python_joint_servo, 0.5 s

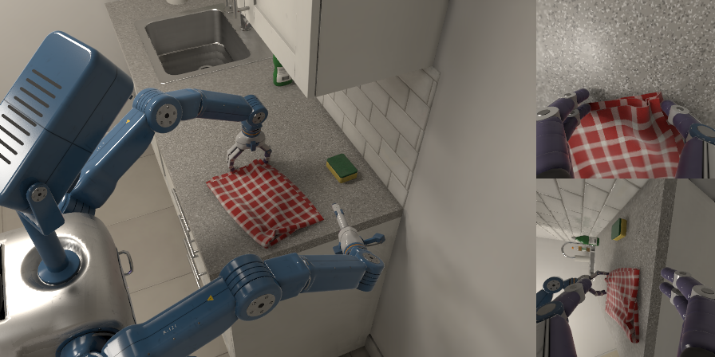R joints 111 -7 53 81 -60 50, 744 43 1015, 25 87 -42, 14 -46 -88, 96, tips 0 -57 146, 12 56 146, -12 56 147. L joints 122 23 61 -22 -61 164, 627 452 931, -6 12 -99, 99 -12 -7, 99, tips 0 59 145, 12 -58 146, -12 -58 147. Torso joints 718. Camera 253 -686 2095, 25 65 -72, 93 -38 -2
right.servo_j([1.940, -0.118, 0.917, 1.407, -1.049, 0.877])
right.gripper.move(0.096)
right.move_thumb(0.000, -0.057, 0.146)
right.move_index(0.012, 0.056, 0.146)
right.move_middle(-0.012, 0.056, 0.147)
left.servo_j([2.126, 0.407, 1.058, -0.384, -1.058, 2.863])
left.gripper.move(0.099)
left.move_thumb(0.000, 0.059, 0.145)
left.move_index(0.012, -0.058, 0.146)
left.move_middle(-0.012, -0.058, 0.147)
torso.move(0.718)

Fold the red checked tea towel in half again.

right.gripper.move(0.095)
left.servo_j([2.107, 0.404, 1.014, -0.352, -1.087, 2.835])
left.gripper.move(0.086)
left.move_thumb(0.000, 0.053, 0.146)
left.move_index(0.012, -0.048, 0.147)
left.move_middle(-0.012, -0.051, 0.147)
